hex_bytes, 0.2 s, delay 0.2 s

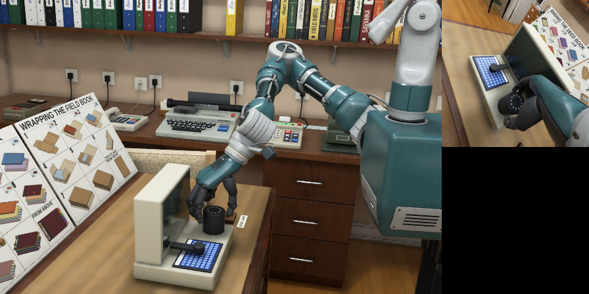R 2 481 960, 1 100 1, -92 1 -38, 61, tips 15 9 124, 24 85 126, 6 85 125, -10 40 66, -21 39 60. Camera 579, 1 31 95, 100 -3 0

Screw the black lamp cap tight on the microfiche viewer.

7F880D7FC7F47F75145C5800800800800800800800800800800800800800800800
